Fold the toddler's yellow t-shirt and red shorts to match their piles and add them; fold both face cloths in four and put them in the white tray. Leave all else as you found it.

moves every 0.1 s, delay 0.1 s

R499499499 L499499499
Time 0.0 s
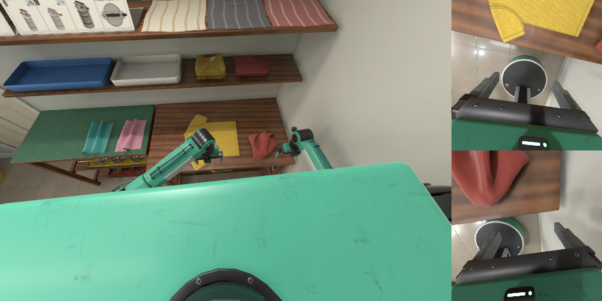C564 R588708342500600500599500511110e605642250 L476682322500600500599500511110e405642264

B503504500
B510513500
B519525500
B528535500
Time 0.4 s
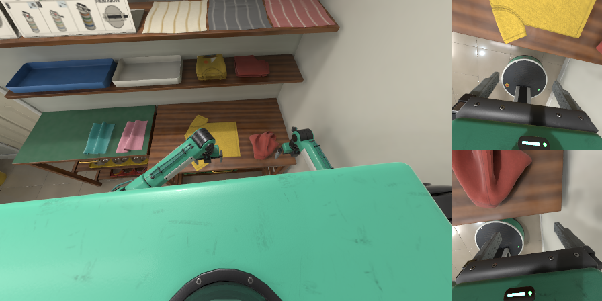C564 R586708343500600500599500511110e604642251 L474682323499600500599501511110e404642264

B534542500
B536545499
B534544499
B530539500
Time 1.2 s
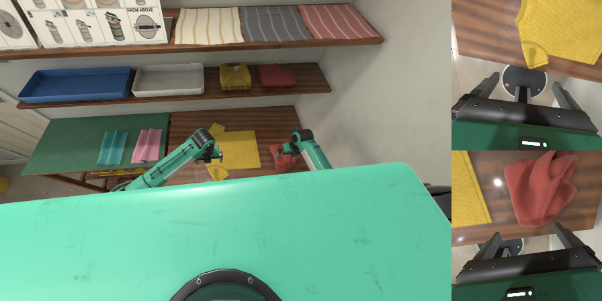C564 R589707341500600500599500511110e606642249 L477682321500600499599500511110e406642263

hold
hold
hold
hold
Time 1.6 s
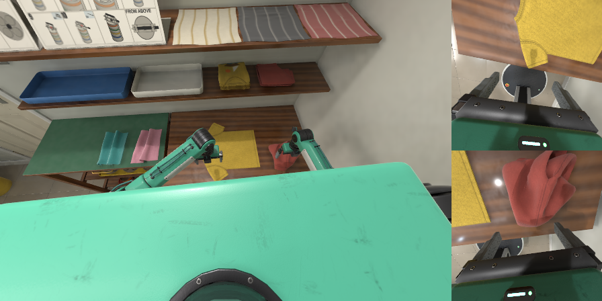C564 R588708342500600500599500511110e604642251 L476682322500600500599500511110e404642264

hold
hold
hold
hold
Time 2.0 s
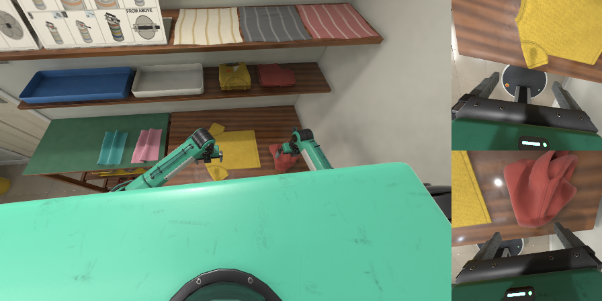C564 R588708342500600500599500511110e604642251 L476682322500600500599500511110e404642264

hold
hold
hold
R499498499e501504501 Le500504502
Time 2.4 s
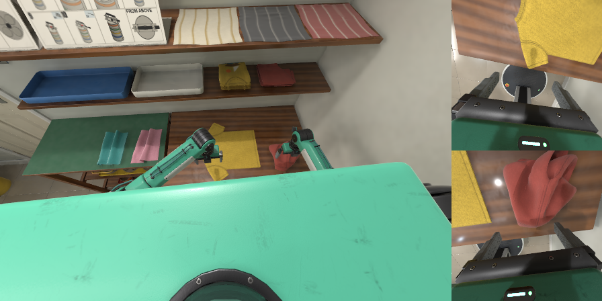C564 R588708342500600500599500511110e605642250 L476682322500600500599500511110e405642264

Re502507501 Le500507503
Re502508501 L499498499e500508504
Re502509501 Le501508504
Re502510501 Le501510504
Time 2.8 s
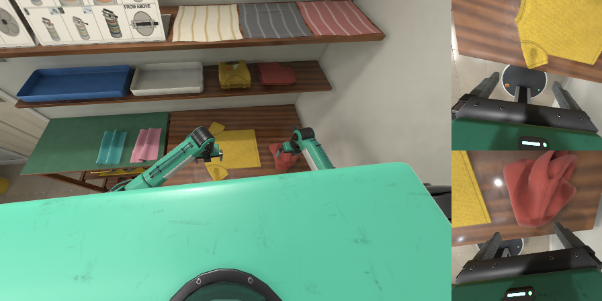C564 R588703342500600500599500511110e605641250 L476677322500600500599500511110e404641265

Re503512501 Le501512505
Re503513502 Le501513505
Re503515502 Le502515506
Re503516502 Le502515507
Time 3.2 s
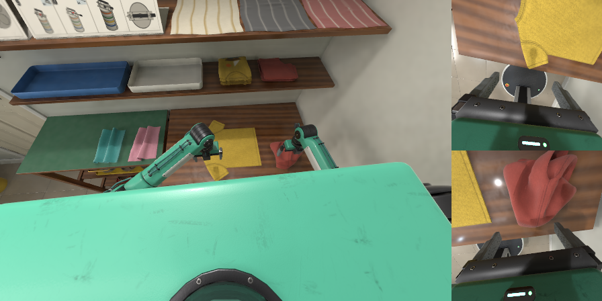C564 R588698342500600500599500511110e607641250 L476672322500600500599500511110e405641266

Re504517503 Le502517508
Re504518503 Le503518508
R500498499e504519504 Le503518508
Re504519504 Le502517511
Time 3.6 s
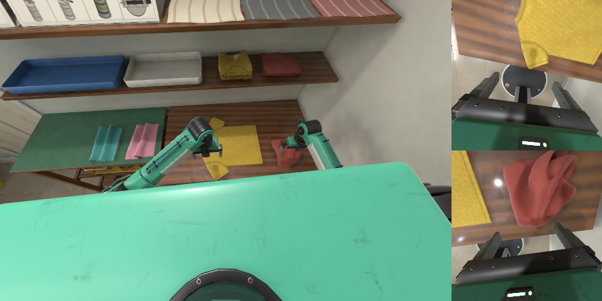C564 R588688342500600500599500511110e609639251 L476662322500600500599500511110e406639269

Re504519505 Le497513516
Re503519505 L500499499e489506523
Re503519506 Le485500527
Re503519506 Le485499526
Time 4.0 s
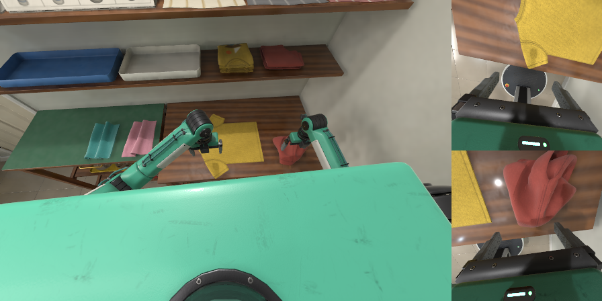C564 R588680342500600500599500511110e610639252 L476654322500600500599500511110e402634278

Re503519506 Le487499524
Re503518507 Le489499523
Re503518507 Le490499521
Re502518507 Le492501519
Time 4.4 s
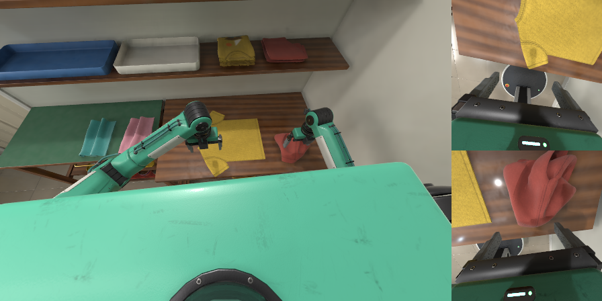C564 R588670342500600500599500511110e612636254 L476644322500600500599500511110e397624287

Re502518508 Le494502518
R499499499e502518508 Le494502517
Re502518509 Le495502516
Re502518509 Le496502515
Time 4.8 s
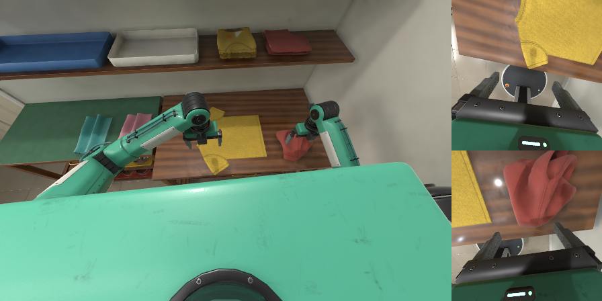C564 R588662342500600500599500511110e613636257 L476636322500600500599500511110e395617295

Re502518509 Le497503514
Re505516510 L499500498e497504513
Re510510510 Le498503512
R499500499e513505508 Le498502510
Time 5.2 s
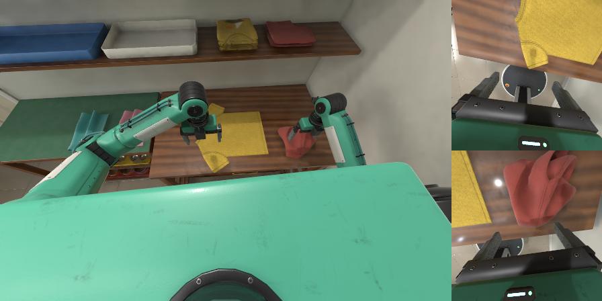C564 R588653342500600500599500511110e616634260 L476628321500600500599500511110e393610300

Re513501507 Le499501508
Re511500506 Le499501506
Re508501505 Le499501505
hold
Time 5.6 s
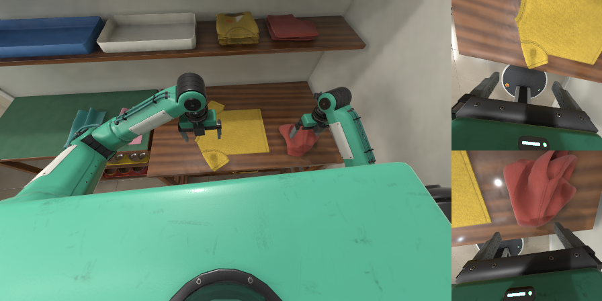C564 R588649342500600500599500511110e620629262 L476623321500600500599500511110e393605303

Re504501503 L499500499e499500503
hold
hold
hold
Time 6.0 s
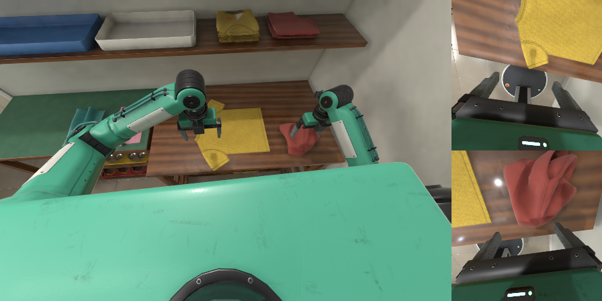C564 R588648342500600500599500511110e622629263 L476622322500600500599500511110e393604304

hold
R491500498500493500493e507493505 L503508498500507500494e497494503
R483500498500486500487e514485509 L507515498500515500487e495487506
R480499498500483500500e516482511 L507518498500518500500e494483507
R480499497500482500493e514482512 L507517498500518499494e494483507
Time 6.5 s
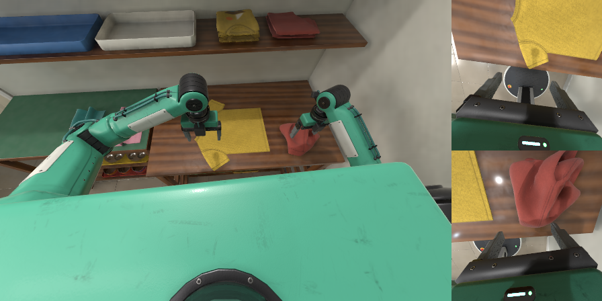C564 R583648342500600500597500524097e626624266 L478626321500600500600500497097e391600306

R480499497500482500500e513482513 L506517497500518499500e495482508
R481500497500483500493e511483514 L506516497500518500494e497484507
R481500498500483501500e509484514 L506516497500518500500e500491505
R481501499501483501494e507485515 L506515498500518499494
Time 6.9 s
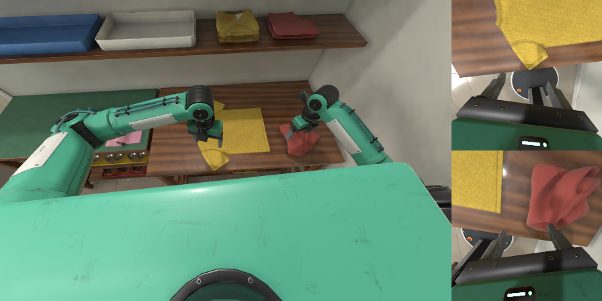C564 R574648341500600500586500551083e631616271 L481635321499600499595500468085e390594309

R482501499501483500500e506486516 L506515498500519499500
R482501498500483500493e503488516 L506516498500518500493
R483501499500483500500e499493514 L506517498501518500500
R483502499500483500494 L506517498501518500494
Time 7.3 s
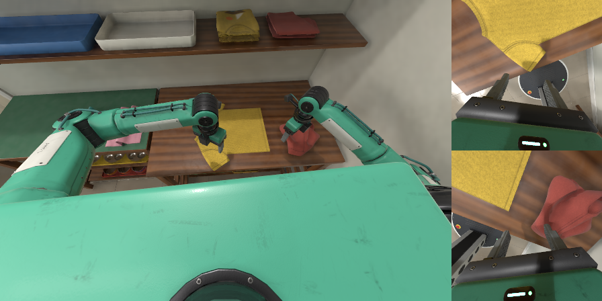C564 R567649340501600500571499571070e633611277 L484642320500600500582500443072e392595309

R482503499500483501500 L505516498500518500500
R482504499500483501494 L504516498500518499494
R482506499500483500500 L503516498500518499500
R481507499500483500494 L503515498500518500494
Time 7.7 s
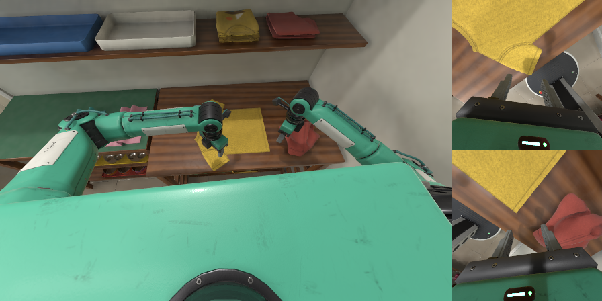C564 R561651340500600500553500585058e629613281 L486648320500600500567500426060e394596309

R482509500500483500500 L503515498500518500500
R483512501500483500495 L504515499500518500494
R483514500500483500500 L503516499500518500500
R485514500500483500494 L502515499501518499493
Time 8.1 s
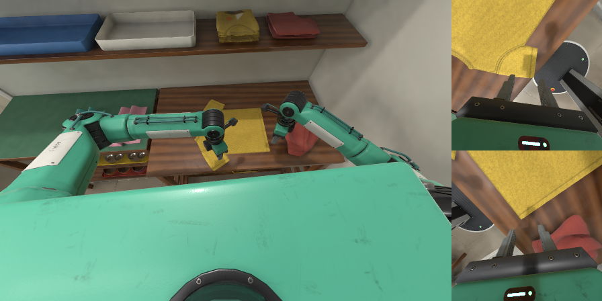C564 R553657341500600500527500596047e625615285 L488656320500600499542500409048e396597310

R487513501501483500500 L501515499501518499500
R489514501501483500494 L501516499500518500494
R492514500500483500500 L501516499500518500500
R495514499500484500500 L500515499500517500500
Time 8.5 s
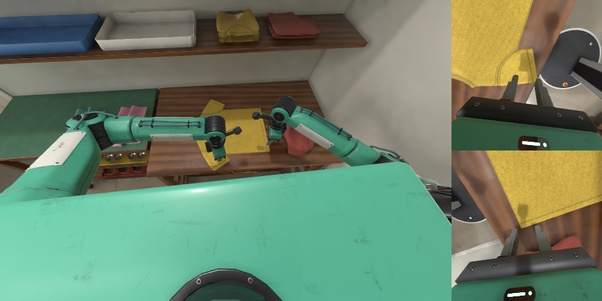C564 R548663341500600500502500600035e623616287 L489663320500600500516500401035e397597310

R498513500500490500500 L499515498500510500500
R499513499 L499515498
R499514499 L499515498e501505498
R499515499 L499514499e501503499
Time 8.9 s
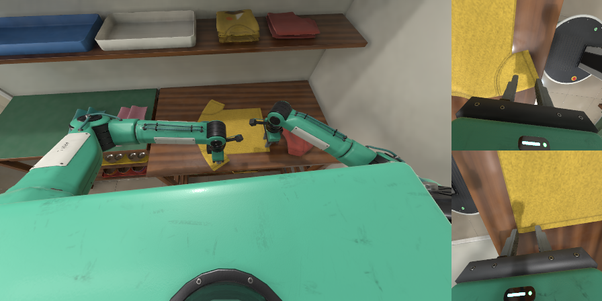C564 R548668342500600500493500600035e622617286 L489669319500600500507500400035e398599309

R500516499 L499514500
R500515499 L499513500
R501508499 L499508499
R500502499
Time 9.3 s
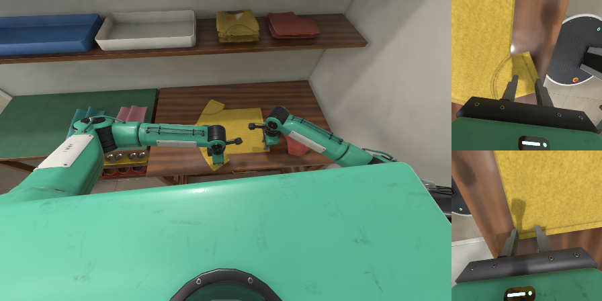C564 R548675341500600500493500600035e621619285 L488675319500600500507500400035e398601309

hold
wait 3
R499498499 L499498499
hold
R499498498
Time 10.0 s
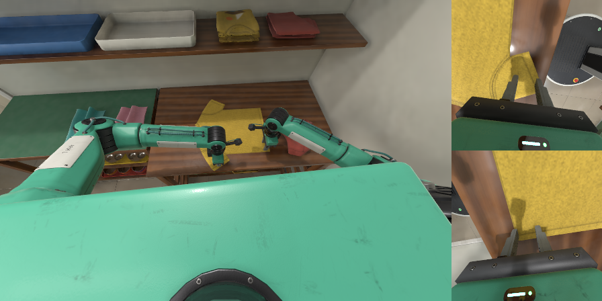C564 R548675341500600500493500600035e622619285 L488675319500600500507500400035e398601309

hold
hold
R499502499 L499503499
R500505499 L499507499
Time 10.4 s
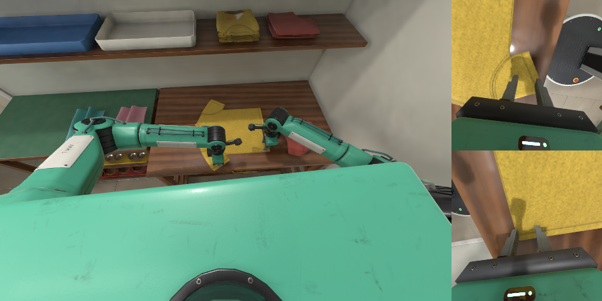C564 R548675341500600500493500600035e622619285 L488675319500600500507500400035e398601308

R500507499 L499508499
R501507499 L500508499
R500507498 L500508499
R500507498 L500507499
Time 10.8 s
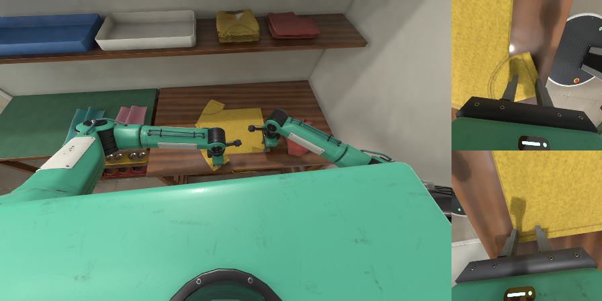C564 R548678341500600500493500600035e621620284 L488678319500600500507500400035e399603308

hold
R500503499500500500500 L499504499
hold
hold
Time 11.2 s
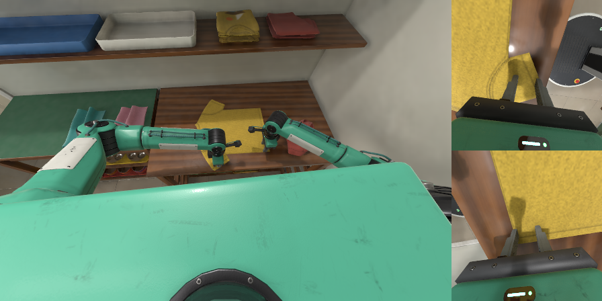C564 R548679342500600501493499600035e621620285 L488679320500600500507500400035e399603308

hold
R500503500499500500495 L500504500500500500495
R500503501499500500490 L500504501500500500490
R500503502500500500500 L500504502
R500503501500500500495 L499504502501500500495
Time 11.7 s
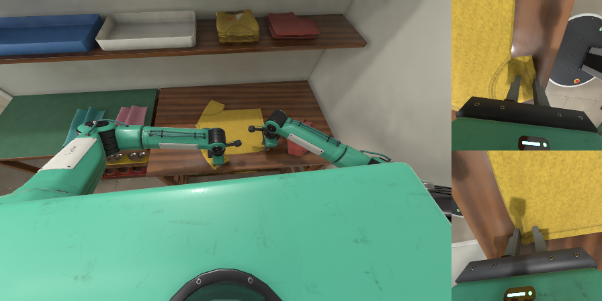C564 R548679342500600501493499600025e621620285 L489679321500600499507499400025e399603308

R500502502 L499504503
R500502502499500500495 L498504503500500500494
R499502502 L499504503
R499502502500500499495 L499504502500500500495
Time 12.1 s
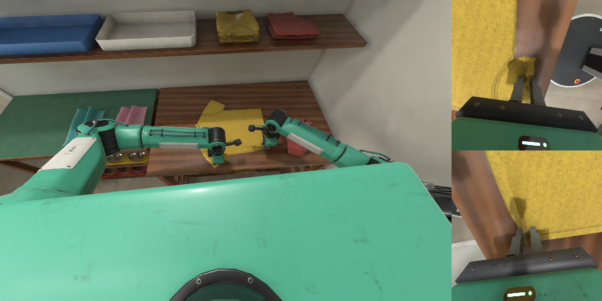C564 R548679343499600500493500600015e621620286 L488679322500600499507499400015e399603309

R500502502 L499504502
R500502502500500500497 L499504502501500500497
R499502502 L498504503
R499502502 L498504503
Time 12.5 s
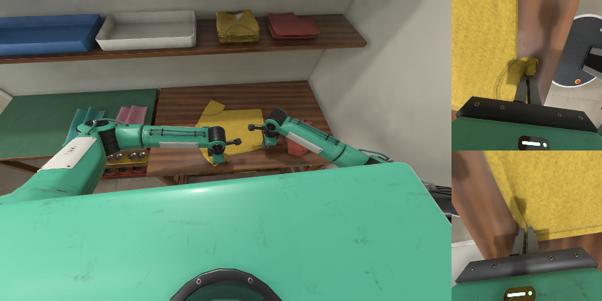C564 R548679344500600500493499600005e620620286 L489679323501600500507500400005e399603309

R499502502 L498504503
R500502502 L498504503
hold
hold
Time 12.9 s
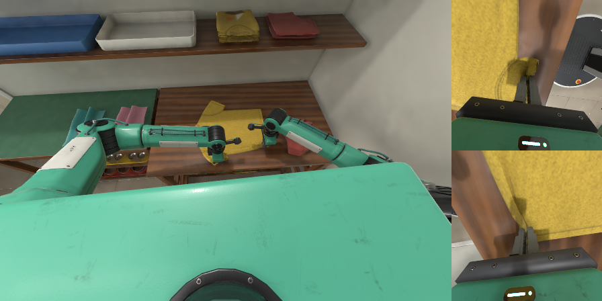C564 R548679345500600500493500600005e620620286 L488679323501600500507500400005e399602309

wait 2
R499497501498500500500 L499496502499500501500
R499493501496500499500 L499488503498500501500
R499490502495500499500 L500482504498500500500
R500488500495500500500 L499480505498500499500
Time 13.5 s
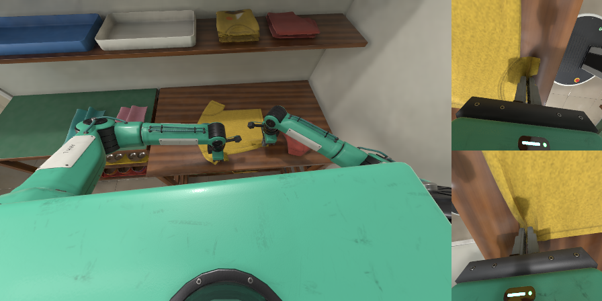C564 R548677345500600495493505600005e619619288 L488675324500600497507497400004e399600309

R500488500496500500500 L499481506498500500500
R499490501495500499495 L499483507498500500500
R499492503494500499500 L499484510497500500500
R499493505493500500500 L498483514496500500500
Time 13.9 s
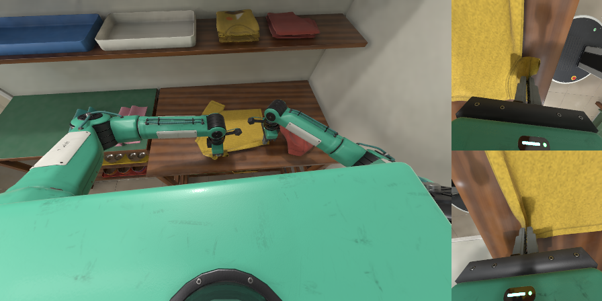C564 R548673346501599487493513599003e617619291 L488667329500600493507493400004e398597311

R499493506492500500500 L498483518496500500500
R500492507491500499500 L498483521496500499500
R500492508492500499500 L498485525496500499500e505488508
R499494507492500499500e489495517 L498487526496500500500
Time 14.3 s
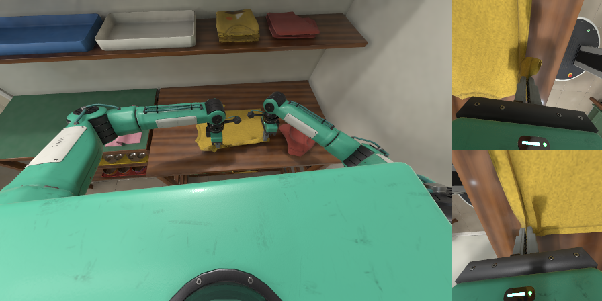C564 R548670349501597476493524597003e613618297 L487661337501599487507487401004e400592314

R499496507492500499500e490492518 L498490526496500500500
R499497508492500499500e490491518 L499494525496500500500
R498499507492500500500e489492517 L498498526497500500500
R499500506492500500500e489493516 L497501526497500500500
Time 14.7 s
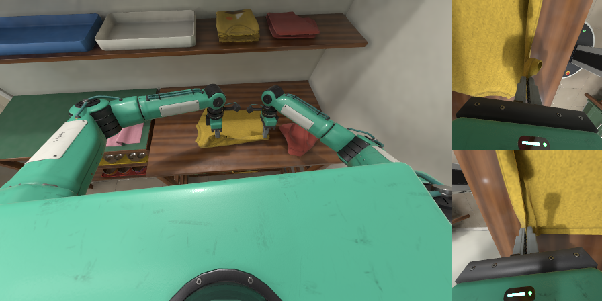C564 R547669353502594465494535593003e609614304 L487658348501598482507482402004e404589317

R500501506492500499500e488493516 L497505526496500499500
R499502506492500499500e487494516 L497509526496500499500
R498502506493500500500e487494515 L497511524496500500500
R499502505493500500500e487494514 L497511522497500500500
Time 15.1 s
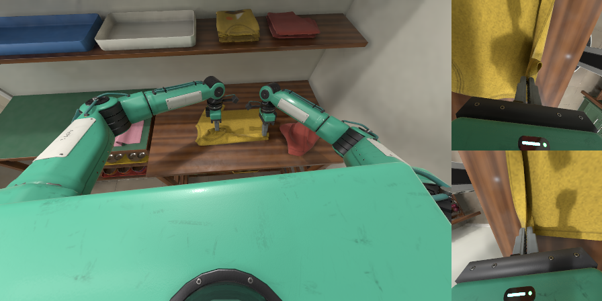C564 R547670356503589454494546589003e605611309 L486662360502597475506475403004e412590318

R500502504493500499500e486493514 L498511519497500500500
R499502503492500499500e485494514 L498511516497500500500
R499502502493500499500 L498511512497500500500
R499503501494500500500e488496510 L498511508498500500500
